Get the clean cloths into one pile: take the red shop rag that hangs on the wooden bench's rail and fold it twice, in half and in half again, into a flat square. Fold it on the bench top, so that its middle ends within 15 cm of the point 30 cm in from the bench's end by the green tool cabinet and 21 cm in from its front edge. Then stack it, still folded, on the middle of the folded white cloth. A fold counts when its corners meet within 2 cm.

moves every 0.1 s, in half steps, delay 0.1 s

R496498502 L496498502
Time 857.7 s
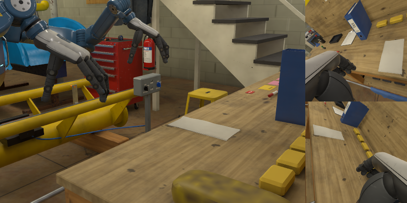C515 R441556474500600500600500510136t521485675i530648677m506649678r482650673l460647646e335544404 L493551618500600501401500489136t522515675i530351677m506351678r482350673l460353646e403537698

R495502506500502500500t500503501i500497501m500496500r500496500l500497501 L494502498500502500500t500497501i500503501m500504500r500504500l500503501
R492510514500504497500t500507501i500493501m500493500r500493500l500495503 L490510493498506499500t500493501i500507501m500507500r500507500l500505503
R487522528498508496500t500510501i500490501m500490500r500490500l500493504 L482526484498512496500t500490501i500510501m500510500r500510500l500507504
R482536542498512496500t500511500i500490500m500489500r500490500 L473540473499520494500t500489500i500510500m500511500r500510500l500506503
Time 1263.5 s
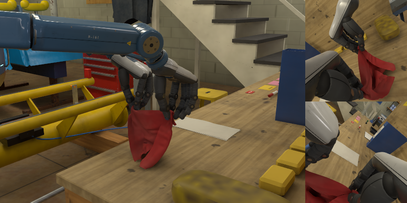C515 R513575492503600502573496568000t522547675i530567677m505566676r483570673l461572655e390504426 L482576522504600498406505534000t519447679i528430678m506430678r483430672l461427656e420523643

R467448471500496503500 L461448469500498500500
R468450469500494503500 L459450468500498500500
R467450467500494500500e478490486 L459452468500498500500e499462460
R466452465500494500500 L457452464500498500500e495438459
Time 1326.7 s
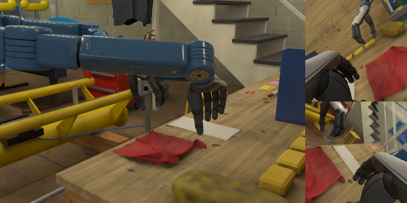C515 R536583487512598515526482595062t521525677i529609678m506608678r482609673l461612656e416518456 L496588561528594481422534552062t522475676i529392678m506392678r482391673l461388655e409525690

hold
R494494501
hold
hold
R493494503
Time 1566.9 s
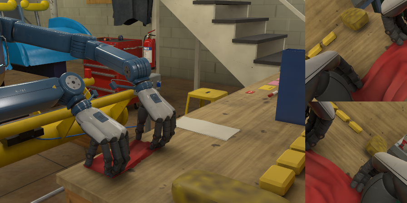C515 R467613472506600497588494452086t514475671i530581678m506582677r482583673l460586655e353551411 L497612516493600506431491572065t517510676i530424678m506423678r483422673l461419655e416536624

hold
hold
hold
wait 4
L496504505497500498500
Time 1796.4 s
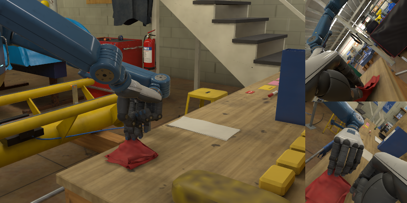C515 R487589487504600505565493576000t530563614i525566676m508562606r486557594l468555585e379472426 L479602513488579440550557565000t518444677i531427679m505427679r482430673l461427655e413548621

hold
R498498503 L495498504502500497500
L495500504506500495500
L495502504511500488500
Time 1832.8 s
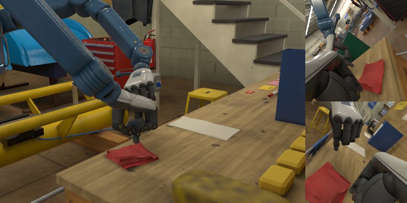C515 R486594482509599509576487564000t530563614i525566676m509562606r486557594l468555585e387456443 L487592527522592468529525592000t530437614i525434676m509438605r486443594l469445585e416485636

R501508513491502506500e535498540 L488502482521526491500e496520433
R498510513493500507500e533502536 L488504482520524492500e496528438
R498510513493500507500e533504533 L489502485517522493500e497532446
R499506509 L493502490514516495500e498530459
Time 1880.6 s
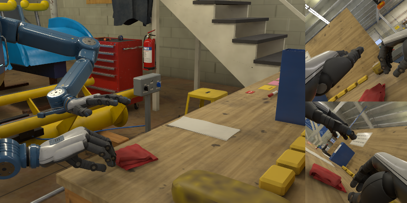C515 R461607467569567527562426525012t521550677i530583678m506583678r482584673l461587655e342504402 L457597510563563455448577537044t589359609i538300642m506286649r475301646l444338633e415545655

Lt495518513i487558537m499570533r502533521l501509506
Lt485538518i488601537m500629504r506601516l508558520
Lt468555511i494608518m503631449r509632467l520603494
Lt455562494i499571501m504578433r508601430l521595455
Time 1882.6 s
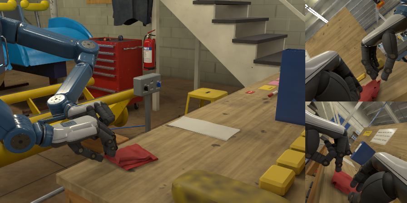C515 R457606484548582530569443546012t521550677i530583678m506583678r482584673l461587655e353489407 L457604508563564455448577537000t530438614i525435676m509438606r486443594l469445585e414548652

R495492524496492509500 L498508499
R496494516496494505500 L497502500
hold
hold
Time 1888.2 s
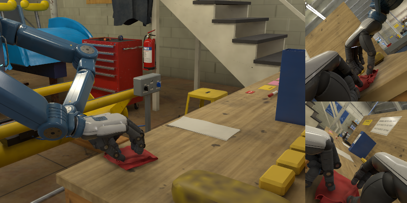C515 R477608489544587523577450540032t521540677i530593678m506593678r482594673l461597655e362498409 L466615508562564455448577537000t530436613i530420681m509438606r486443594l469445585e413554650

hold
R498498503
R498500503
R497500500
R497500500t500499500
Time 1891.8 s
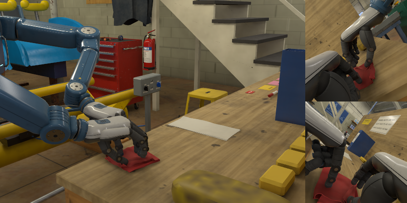C515 R480609484544587523577450540033t520539677i530593678m506593678r482594673l461597655e360501408 L466614507536589474427545552000t530437614i531410682m509438606r486443594l469445585e419531644

Li499508498
Li499506498
hold
R497498500t500497501 L499504502i500507498
R497496500 Li500508498
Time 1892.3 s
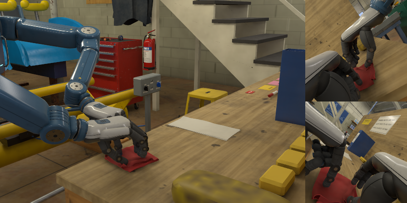C515 R480609484544587523577450540033t521539677i530593678m506593678r482594673l461597655e360501408 L466614507536589474427545552000t530437614i530414681m509438606r486443594l469445585e419531644

R500496497 L498504503i500509497
R500498493t500497500
R503498490
R504496491t499498500 Li499509497
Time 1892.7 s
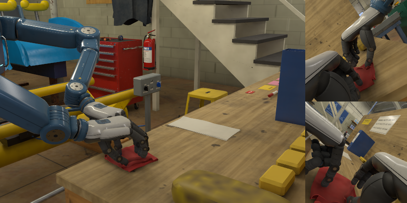C515 R480608483544587523577450540033t522539677i530593678m506593678r482594673l461597655e359502408 L466614507536589474427545552000t530437614i531416680m509438606r486443594l469445585e419531644

R506496492 Li499509497
R503496492t498499500 Li499509497
R502496494t498500499
R502496494
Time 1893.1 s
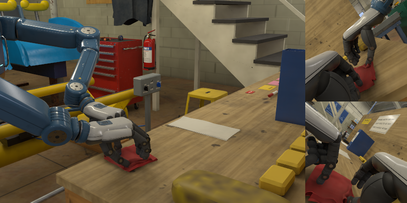C515 R482608481544587523577450540034t522538677i530593678m506593678r482594673l461597655e358503407 L466614507536589474427545552000t530437614i531418679m509438606r486443594l469445585e419531644

hold
Rt500501500 L498506503
hold
Rt501502500
hold
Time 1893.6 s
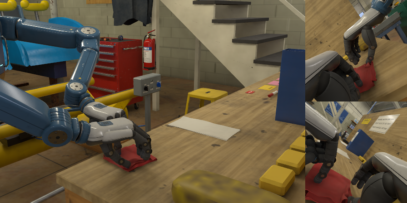C515 R482608480544587523577450540033t521539676i530593678m506593678r482594673l461597655e358504407 L466614507537589473427545552000t530437614i530419679m509438606r486443594l469445585e419531644

R500496500
R502498497
R504498495
R505496494
R506492492
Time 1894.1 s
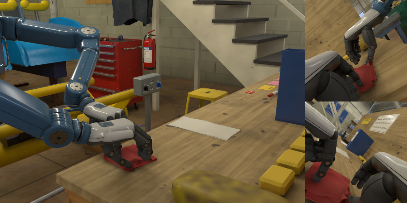C515 R483609479544587523577450540032t522540676i530593678m506593678r482594673l461597655e358504407 L466614507537589473427545552000t530437614i530419679m509438606r486443594l469445585e419531644

R505486494
R502476494
R501466496
R501466496
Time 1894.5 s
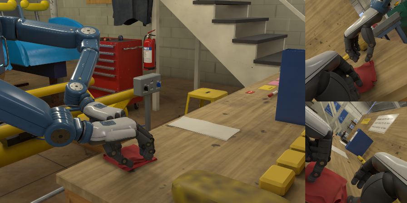C515 R485606477544587523577450540032t522540676i530593678m506593678r482594673l461597655e356505406 L466614507537589473427545552000t530437614i530419679m509438606r486443594l469445585e419531644

R500474497
R499484502
R498492503
hold
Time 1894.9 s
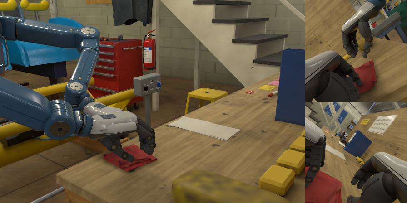C515 R485602475544587523577450540032t522540676i530593678m506593678r482594673l461597655e353505405 L466614507537589473427545552000t530437614i530420679m509438606r486443594l469445585e419531644

hold
R491502509
R487508515
R483512520
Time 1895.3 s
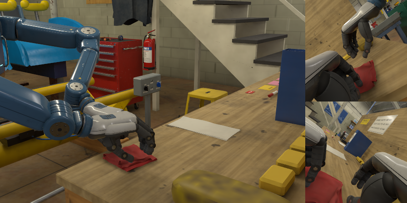C515 R485602476544587523577450540032t522540676i530593678m506593678r482594673l461597655e353505405 L466614507537589473427545552000t530437614i530420679m509438606r486443594l469445585e419531644

R480512520
R480512520
R483508520
R483504520
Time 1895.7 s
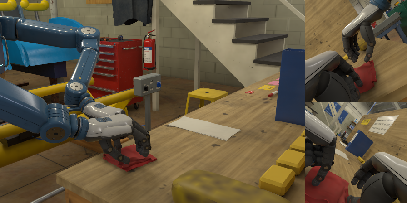C515 R481606480544587523577450540032t522540676i530593678m506593678r482594673l461597655e355504406 L466614507537589473427545552000t530437614i530420679m509438606r486443594l469445585e419531644

R483500520
R484498518
R484498518
R486498517
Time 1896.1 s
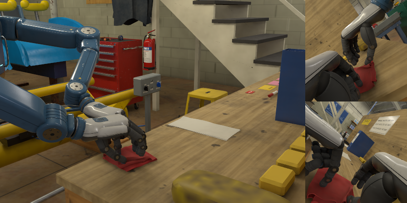C515 R478607483544587523577450540032t522540676i530593678m506593678r482594673l461597655e356502406 L466614507537589473427545552000t530437614i530420679m509438606r486443594l469445585e419531644

R488502513e517492507
R493506510
R495506506
R495506504
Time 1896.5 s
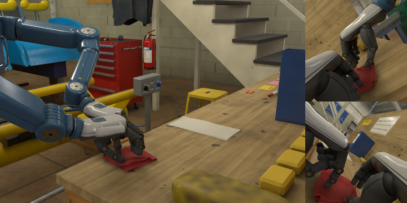C515 R477608486544587523577450540032t522540676i530593678m506593678r482594673l461597655e358500407 L466614507537589473427545552000t530437614i530420679m509438606r486443594l469445585e419531644

R496502505
R498502503t500499501
R498500503t500498501
hold
Rt500497501
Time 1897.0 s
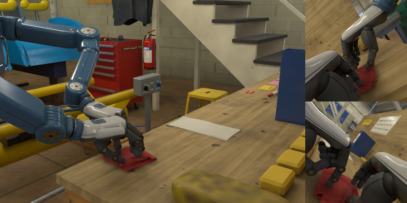C515 R477609486544587523577450540030t521542676i530593678m506593678r482594673l461597655e359500408 L466614507537589473427545552000t530437614i530420679m509438606r486443594l469445585e419531644

R497500500t500496501
R500500497
R502500494
R503500492t500495500
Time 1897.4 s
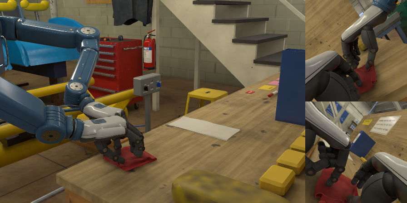C515 R477609485544587523577450540030t522541677i530593678m506593678r482594673l461597655e359501408 L466614507537589473427545552000t530437614i530420679m509438606r486443594l469445585e419531644

R504500491
R505500489t498495500
R507500487
R505500489t497495501
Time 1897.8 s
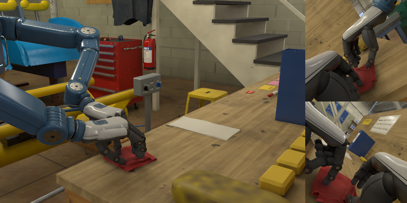C515 R478609483544587523577450540032t523540676i530593678m506593678r482594673l461597655e358502407 L466614507537589473427545552000t530437614i530420679m509438606r486443594l469445585e419531644

R505500489t497496501
R505500489
R505500489
R505502489
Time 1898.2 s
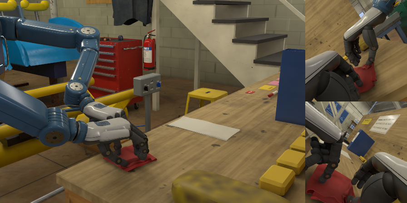C515 R480609481544587523577450540032t522540676i530593678m506593678r482594673l461597655e358503407 L466614507537589473427545552000t530437614i530420679m509438606r486443594l469445585e419531644

R505502489t497496501
R505502489t496495501
R504502491
hold
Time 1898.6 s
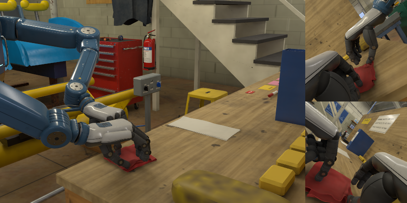C515 R482609479544587523577450540031t522541676i530593678m506593678r482594673l461597655e357504407 L466614507537589473427545552000t530437614i530420679m509438606r486443594l469445585e419531644

hold
Rt495493501
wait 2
R498502499
R500504497t495492502
R501506498
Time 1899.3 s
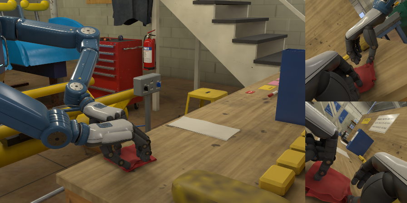C515 R482609478544587523577450540031t522541676i530593678m506593678r482594673l461597655e357505406 L466614507537589473427545552000t530437614i530420679m509438606r486443594l469445585e419532644

R501506498
hold
Rt494491501 L498506503
hold
Rt494490501
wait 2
Rt494490500
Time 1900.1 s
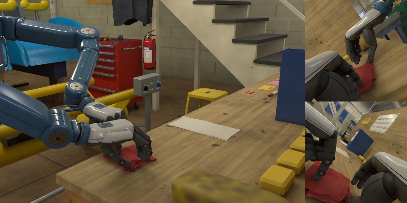C515 R483609478544587523577451540031t522541676i530593678m506593678r482594673l461597655e357505407 L466614507537589473427545552000t530437614i530420679m509438606r486443594l469445585e419532644

hold
hold
Rt494490501
hold
Rt493490502
hold
hold
hold
hold
Rt493489501
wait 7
R497502498
R498494496
R499482494
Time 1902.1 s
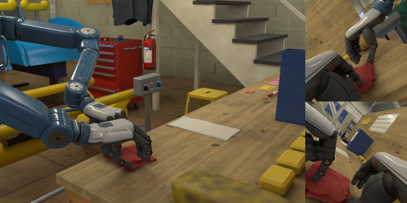C515 R483609478544587523577450540033t520539677i530593678m506593678r482594673l461597655e357505407 L466614507537589473427545552000t530437614i530420679m509438606r486443594l469445585e419532644

R499472494t497492501
R500464493t500497501
R503464492t504506500
R502476497t505509499
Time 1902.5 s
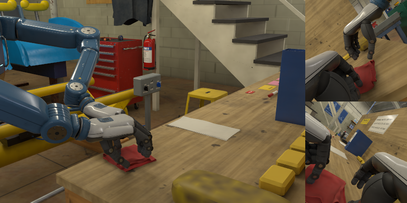C515 R483603476544587523577450540042t516530678i530593678m506593678r482594673l461597655e353505405 L466614507537589473427545552000t530437614i530420679m509438606r486443594l469445585e419531644

Rt505508499
Rt503505499
hold
hold
hold
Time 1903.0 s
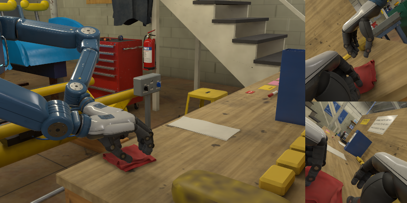C515 R484602475544587523577450540032t521540677i530593678m506593678r482594673l461597655e352506404 L466614507536589473427545552000t530437614i530420679m509438606r486443594l469445585e419531644

R495496506
hold
hold
hold
R486496512
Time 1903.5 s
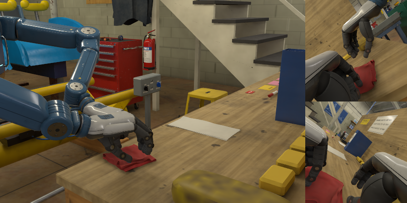C515 R484602476544587523577450540032t521540677i530593678m506593678r482594673l461597655e352505405 L466614507536589473427545552000t530437614i530420679m509438606r486443594l469445585e419531644

R476496522
R471496531
R467498535e513478507
R468500534e519474508
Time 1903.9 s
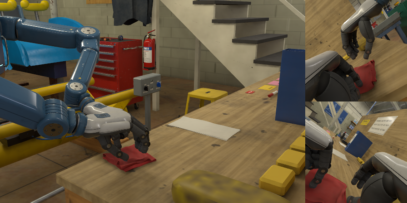C515 R480602479544587523577450540032t521540677i530593678m506593678r482594673l461597655e352503405 L466614507537589473427545552000t530437614i530420678m509438606r486443594l469445585e419531644

R473504527
R482512519
R489522512
R494522508
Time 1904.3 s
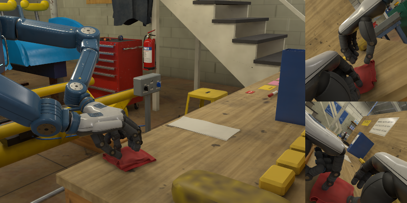C515 R475604485545587523577450540032t521540677i530593678m506593678r482594673l461597655e354499406 L466614507536589473427545552000t530437614i530420678m509438606r486443594l469445585e418531644

R495520504
R498510499
R502502494
R506498492
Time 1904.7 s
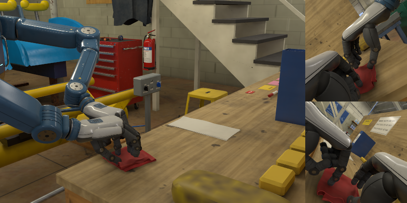C515 R475609485544587523577450540032t521540677i530593678m506593678r482594673l461597655e356501407 L466614507537589473427545552000t530437614i530421678m509438606r486443594l469445585e419531644

R506498492
R506498492t499499500
R507498490
R505498489
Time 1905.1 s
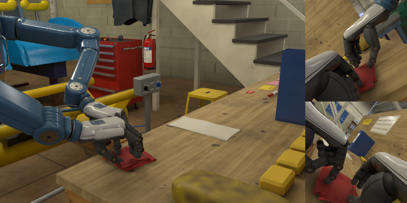C515 R476609483544587523577450540031t522541676i530593678m506593678r482594673l461597655e356502406 L466614507537589473427545552000t530437614i530420678m509438606r486443594l469445585e418531644

R504498491t498498500
R506498492
R506498492t498497501
R507500490t497497501
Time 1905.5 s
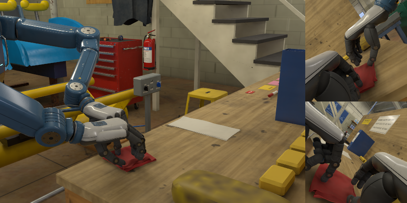C515 R478609481544587523577450540031t522541676i530593678m506593678r482594673l461597655e355504406 L466614507537589473427545552000t530437614i530420678m509438606r486443594l469445585e418531644

R507500490
R506500492t497496501
R506500492t496495501
R506502492
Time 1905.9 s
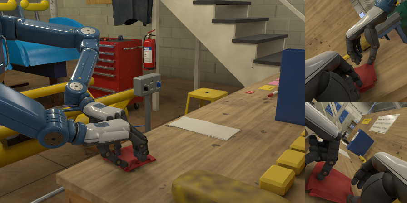C515 R480609479544587523577451540030t523542676i530593678m506593678r482594673l461597655e355505406 L466614507537589473427545552000t530437614i530420678m509438606r486443594l469445585e418531644

R504502491
Rt494494500
Rt493493500
hold
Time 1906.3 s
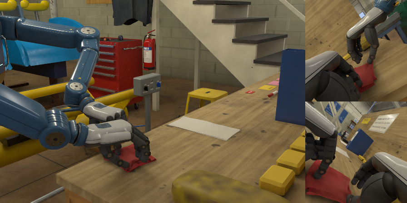C515 R481609477544587523577450540030t524542676i530593678m506593678r482594673l461597655e355505406 L466614507537589473427545552000t530437614i530420678m509438606r486443594l469445585e418531644

Rt493493501
Rt493493501
R496502502t492492501
hold
R496502502
Rt493491502
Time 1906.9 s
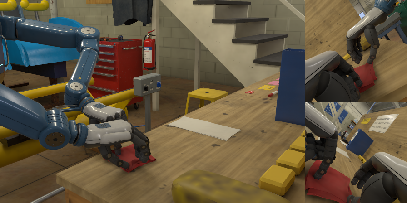C515 R481609478544587523577450540030t522542676i530593678m506593678r482594673l461597655e355505406 L466614507537589473427545552000t530437614i530420679m509438606r486443594l469445585e418531644

hold
Rt493490502
hold
hold
Rt493489501
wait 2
Rt493489501
Rt493488501
hold
Rt494488501
R496504499498500499500
R496498499
R497492498t494488501
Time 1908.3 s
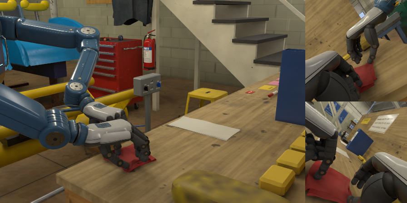C515 R481609478544587523577450539031t521541676i530593678m506593678r482594673l461597655e355505406 L466614507536589473427545552000t530437614i530420679m509438606r486443594l469445585e418531644

R498482496
R500474493
R505464489t497497500
R507462487t503506500
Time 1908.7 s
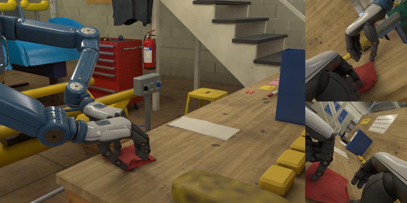C515 R481606476544587523577450540042t516530677i530593678m506593678r482594673l461597655e352506405 L466614507537589473427545552000t530437614i530421678m509438606r486443594l469445585e419531644

R503474492t505509499
R498488499t505509499
hold
R496496505
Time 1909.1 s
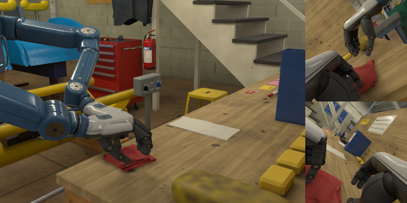C515 R483601474544587523577450540035t520537677i530593678m506593678r482594673l461597655e349507403 L466614507537589473427545552000t530437614i530420678m509438606r486443594l469445585e418531644

R497496508
R496498519
R497498532
R497498542e546462518
